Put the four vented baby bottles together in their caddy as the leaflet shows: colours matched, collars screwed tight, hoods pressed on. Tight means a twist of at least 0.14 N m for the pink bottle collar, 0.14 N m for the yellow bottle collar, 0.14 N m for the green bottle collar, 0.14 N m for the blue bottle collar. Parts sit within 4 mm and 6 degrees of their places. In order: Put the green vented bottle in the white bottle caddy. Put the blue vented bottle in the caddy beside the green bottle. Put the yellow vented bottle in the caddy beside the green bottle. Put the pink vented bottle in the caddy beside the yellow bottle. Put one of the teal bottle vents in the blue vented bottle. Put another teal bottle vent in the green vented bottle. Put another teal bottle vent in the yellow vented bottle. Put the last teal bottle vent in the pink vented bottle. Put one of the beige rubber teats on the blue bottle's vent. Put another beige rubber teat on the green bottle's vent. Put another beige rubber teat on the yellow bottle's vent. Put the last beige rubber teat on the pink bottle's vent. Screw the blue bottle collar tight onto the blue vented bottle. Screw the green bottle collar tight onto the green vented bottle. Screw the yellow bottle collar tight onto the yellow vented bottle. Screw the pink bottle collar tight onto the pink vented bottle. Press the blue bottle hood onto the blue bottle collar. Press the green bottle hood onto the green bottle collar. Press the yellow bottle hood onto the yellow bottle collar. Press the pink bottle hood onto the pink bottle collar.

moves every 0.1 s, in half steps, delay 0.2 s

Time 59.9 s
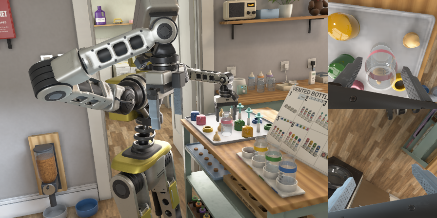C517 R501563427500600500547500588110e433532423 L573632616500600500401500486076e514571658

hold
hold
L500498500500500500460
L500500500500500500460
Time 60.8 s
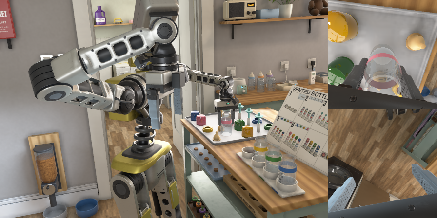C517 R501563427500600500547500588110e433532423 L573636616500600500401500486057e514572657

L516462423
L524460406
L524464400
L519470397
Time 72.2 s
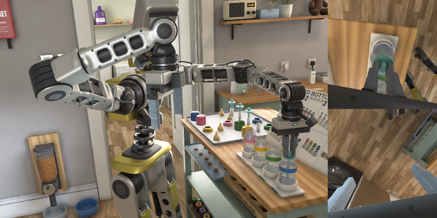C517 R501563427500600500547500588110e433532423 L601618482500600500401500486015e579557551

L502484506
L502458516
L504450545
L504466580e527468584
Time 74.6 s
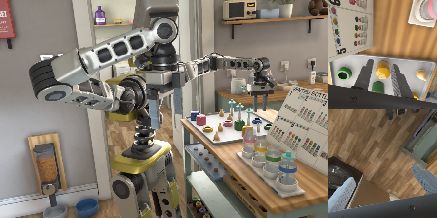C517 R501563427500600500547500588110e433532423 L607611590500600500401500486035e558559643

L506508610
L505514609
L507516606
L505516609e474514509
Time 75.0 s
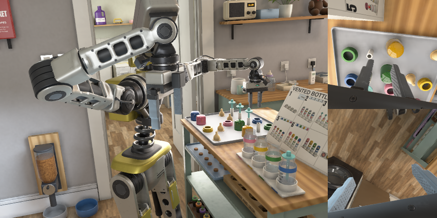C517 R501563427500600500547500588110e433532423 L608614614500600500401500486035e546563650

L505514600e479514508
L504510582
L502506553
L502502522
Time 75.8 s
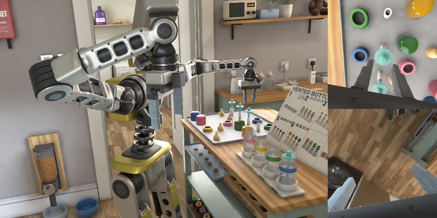C517 R501563427500600500547500588110e433532423 L610618644500600500401500486035e538566653

L500520500
L500538500
L498542501
L498532501
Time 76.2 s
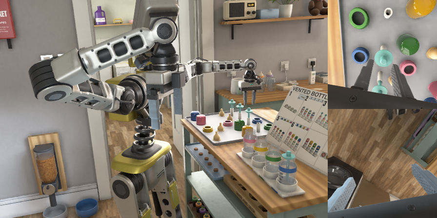C517 R501563427500600500547500588110e433532423 L610619644500600500401500486035e538566653

L498518499
hold
L500500500
L501500502500500500466
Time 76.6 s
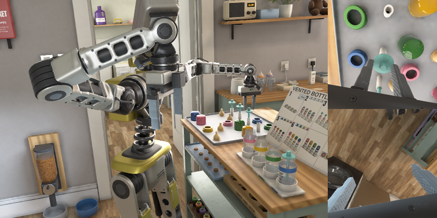C517 R501563427500600500547500588110e433532423 L610626644500600500401500486035e538566653

hold
hold
hold
L500494500
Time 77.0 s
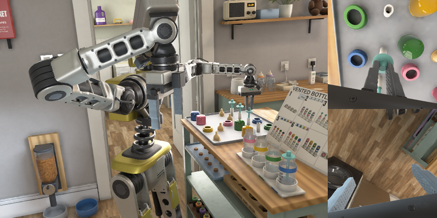C517 R501563427500600500547500588110e433532423 L610626644500600500401500486015e538566653

L502470499
L504440499
L503416489
L502404477
L496412455
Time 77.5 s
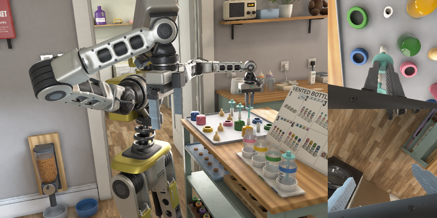C517 R501563427500600500547500588110e433532423 L610620644500600500401500486015e538566653

L490430434
L487450416
L488464404
L489474399
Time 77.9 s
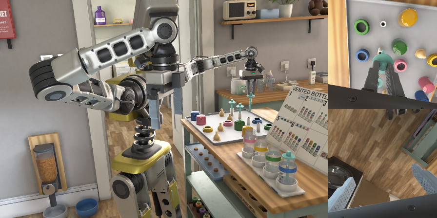C517 R501563427500600500547500588110e433532423 L609601635501600501401501486015e541564652

L490478397
L494480396
L496480395
L493482394
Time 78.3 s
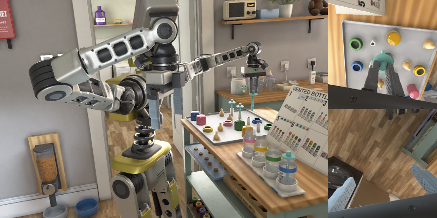C517 R501563427500600500547500588110e433532423 L607595617500600501401501486015e548562649

L490484395e548472462
L488488397e545466461
L489490399e547468454
L488496396e550474447
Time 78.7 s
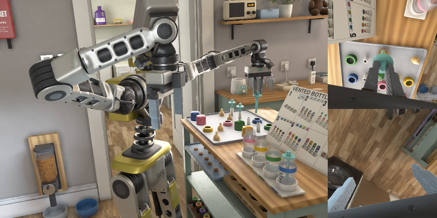C517 R501562427500600500547500588110e433532423 L605591591500600501401500486015e559557642

L488498391e553478437
L491498393e550476432
L492498396
L492496396
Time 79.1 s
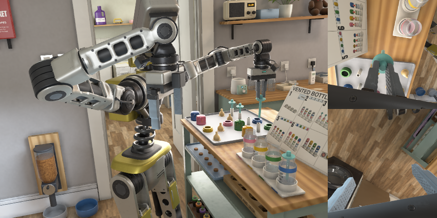C517 R501562427500600500547500588110e433532423 L602590568500600501401500486015e570551630

L490496395
L489498393
L489502393
L489500393
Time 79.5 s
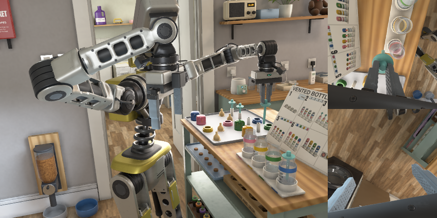C517 R501562427500600500547500588110e433532423 L600589546500600501401500486015e579546613

L489496393
L488496391e507482398
L487498394
L490510420
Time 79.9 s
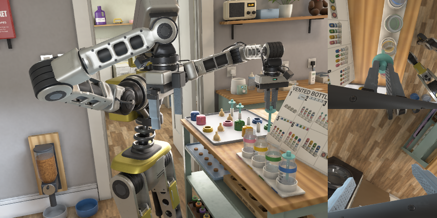C517 R501563427500600500547500588110e433532423 L598589522500600501401500486015e584543592

L495522452
L500516479
L500506494
hold
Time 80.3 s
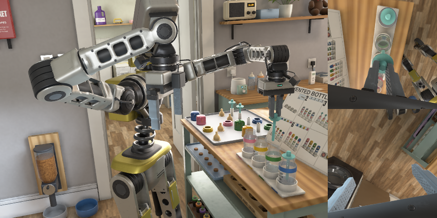C517 R501563427500600500547500588110e433532423 L596591505500600501401500486015e584542575

hold
L501532502
L499564504
L501584502
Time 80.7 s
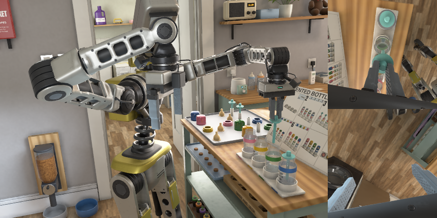C517 R501563427500600500547500588110e433532423 L596592504500600500401500486015e584543575

L502586499
L500572500
L501552502
L502536499
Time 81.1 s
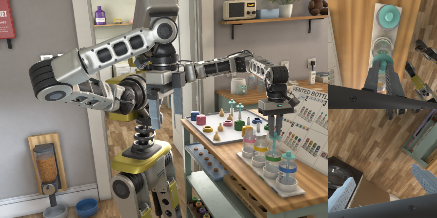C517 R501563427500600500547500588110e433532423 L596610504500600501401500486015e586550575

L500526500
L500514500
hold
hold
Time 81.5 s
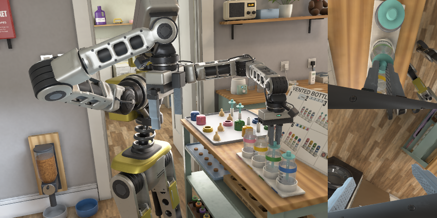C517 R501563427500600500547500588110e433532423 L596617504500600500401500486015e586555575

L500502500500500500518
hold
L500502500
hold
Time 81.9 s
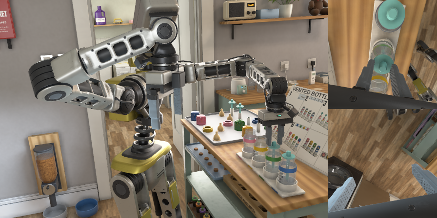C517 R501563427500600500547500588110e433532423 L596617504501600500401501486033e586555575

L501484502
L503454510
L504444536
L504460576
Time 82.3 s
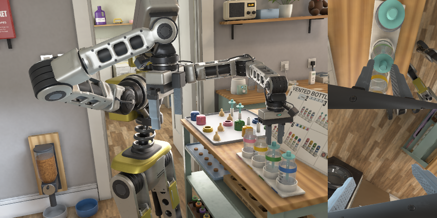C517 R501563427500600500547500588110e433532423 L596615505500600500401500486033e586555576

L504484605501500502505
L505500615e489498609
L505506615e480498607
L505508615500500500497
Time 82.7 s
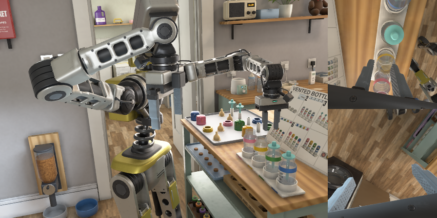C517 R501563427500600500547500588110e433532423 L597608522500600500401500486038e586551590

L506510612
L507512608
L507512606
L505510607
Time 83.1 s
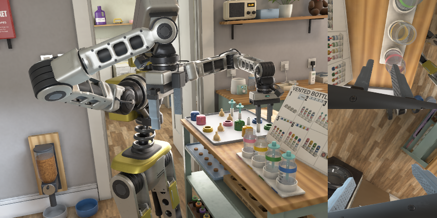C517 R501563427500600500547500588110e433532423 L598610546500600499401500486035e580552614

L503506607
L503504609
L503504609
L501506610
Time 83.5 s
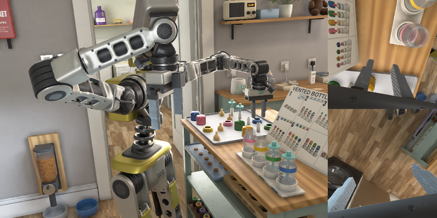C517 R501563427500600500547500588110e433532423 L599611569500600499401500486035e569557632

L503508609
L503510609
L503508609
L503506609e435520528
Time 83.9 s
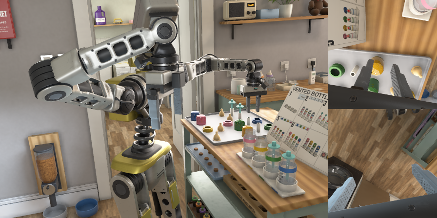C517 R501563427500600500547500588110e433532423 L600613593500600499401500486035e554561646

L501508610e442522524
L499512608
L499512610
L502508612
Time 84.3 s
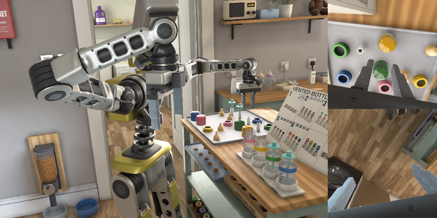C517 R501562427500600500547500588110e433532423 L600615617500600499401500486035e540565653

L504506611
L505506609e483506505
L504508605e490506503
L504508603e498504501
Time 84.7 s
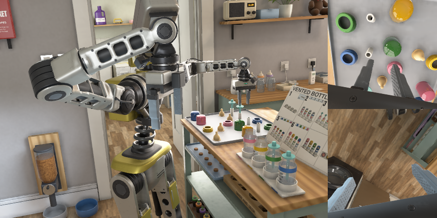C517 R501563427500600500547500588110e433532423 L601616641500600499401500486035e531567656

L505506594e504500499
L506504581
L505502557
L505500526
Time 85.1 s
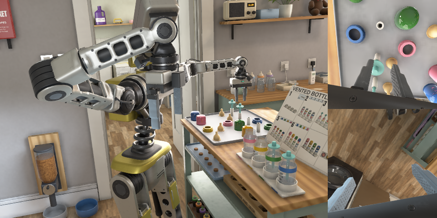C517 R501562427500600500547500588110e433532423 L602618660500600499401500486035e530568656

hold
hold
hold
hold
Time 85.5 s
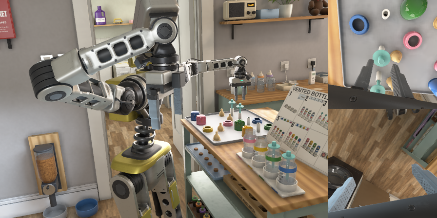C517 R501563427500600500547500588110e433532423 L602618667500600500401500486035e531567656

L501520502
L502540501
L502540501
L501530502
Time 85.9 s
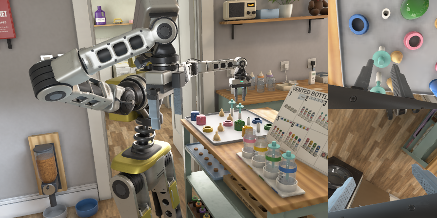C517 R501563427500600500547500588110e433532423 L603621668500600500401500486035e531567656

L501516502
hold
hold
L500500500500500500466
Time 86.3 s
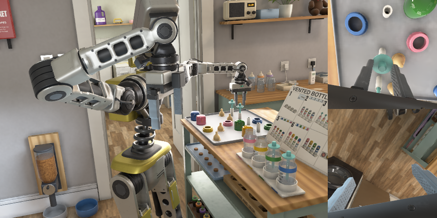C517 R501563427500600500547500588110e433532423 L603626668500600500401500486035e532567655

hold
hold
hold
L500494500
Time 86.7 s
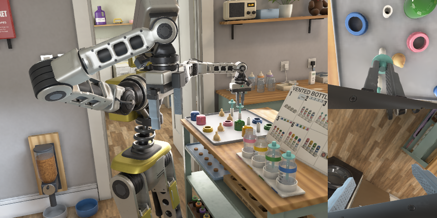C517 R501563427500600500547500588110e433532423 L603626668500600500401500486015e532567655

L502470499
L502442499
L499418490e504502499
L498406478
L498412457
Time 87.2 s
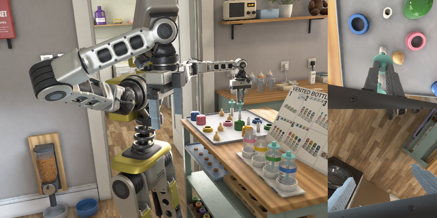C517 R501563427500600500547500588110e433532423 L603620668500600500401500486015e532566655

L496426435
L495444414
L494462402
L492472396
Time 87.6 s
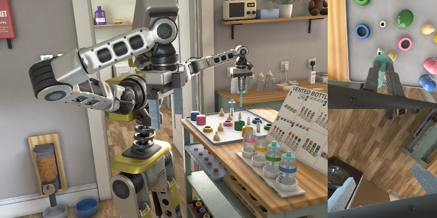C517 R501563427500600500547500588110e433532423 L603601659500600500401501486015e533566655

L493476394
L493480392
L490486391
L491490393
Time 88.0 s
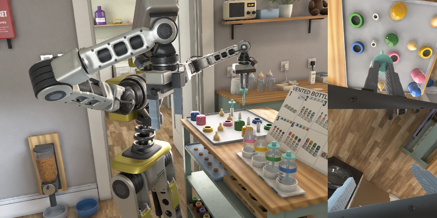C517 R501563427500600500547500588110e433532423 L601595640500600501401501486015e535565654

L493490394
L493490392
L490492391
L490496389
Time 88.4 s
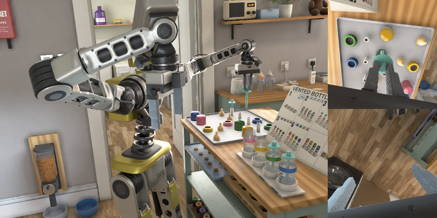C517 R501563427500600500547500588110e433532423 L599591615500600500401500486015e543562652

L490496391
L493496392e561478452
L493498392e562476447
L491498393e562474439
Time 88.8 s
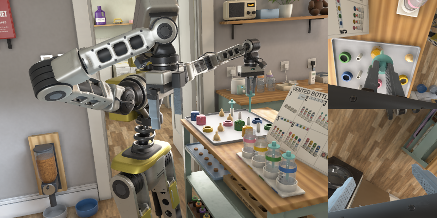C517 R501563427500600500547500588110e433532423 L597590591500600500401500486015e555559644

L490500391500500500500
L491500394
L490500397
L491496399
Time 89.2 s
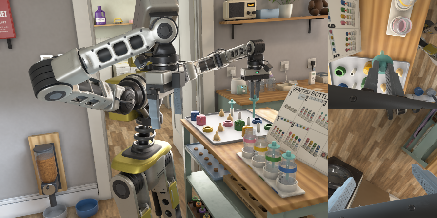C517 R501562427500600500547500588110e433532423 L595589567500600501401500486015e569554631

L491492399
L491494394e534478414
L492498396e527478411
L492512419
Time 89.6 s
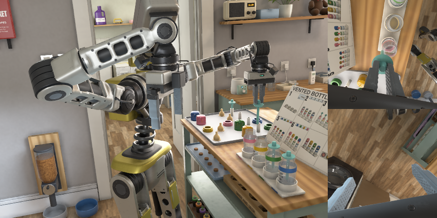C517 R501563427500600500547500588110e433532423 L593589545500600501401500486015e580550614

L494524448
L497520476
hold
hold
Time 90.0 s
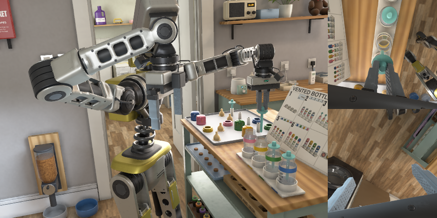C517 R501563427500600500547500588110e433532423 L591590528500600501401500486015e584548598

hold
L501530502
L501562502
L501582502
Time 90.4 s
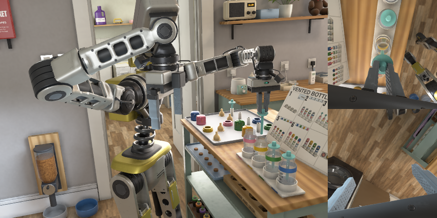C517 R501563427500600500547500588110e433532423 L591592526500600500401500486015e584548597

L501582502
L498572501
L496556499
L498540499
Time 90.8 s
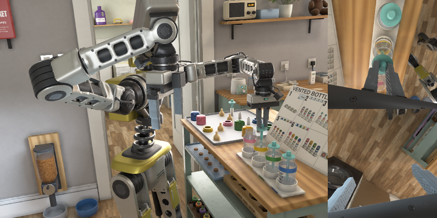C517 R501563427500600500547500588110e433532423 L591610527500600501401500486015e585555598

L502528499
L502514499
hold
hold
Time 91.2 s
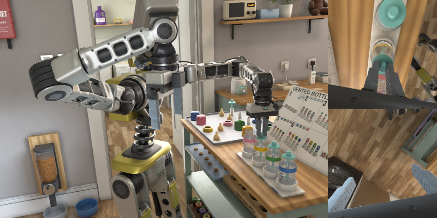C517 R501563427500600500547500588110e433532423 L591617527500600500401500486015e585560598

L500504500500500500518
hold
hold
hold
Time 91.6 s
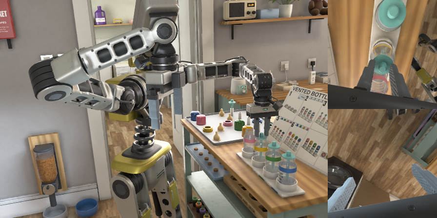C517 R501563427500600500547500588110e433532423 L591618527500600500401500486033e585560599

L501494502
L500468508
L500444523
L501452558
L503476593501500502505e472488585
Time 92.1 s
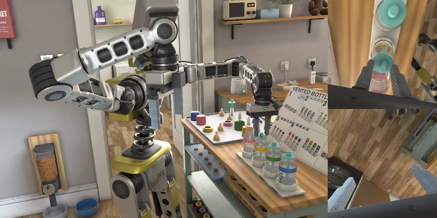C517 R501563427500600500547500588110e433532423 L591615527500600500401500486033e585559599

L505492609
L505500609
L503504607502500499497
L503506609
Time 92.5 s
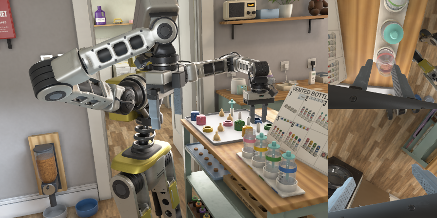C517 R501562427500600500547500588110e433532423 L592608544500600500401500486038e579556616

L502506612
L502506612
L501508610
L503510609
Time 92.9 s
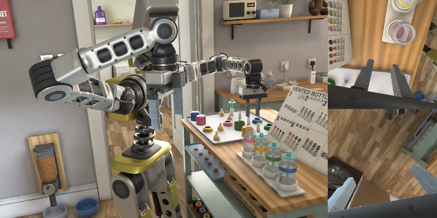C517 R501563427500600500547500588110e433532423 L592609568500600500401500486035e566559635

L505510609
L508508610
L504506613e426510533
L502504613e426514527
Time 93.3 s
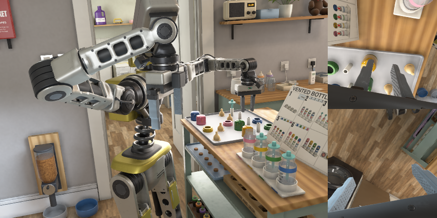C517 R501563427500600500547500588110e433532423 L593611592500600500401500486035e549562649

L501506610e436512522
L503508607e448508514
L503512609
L506512610
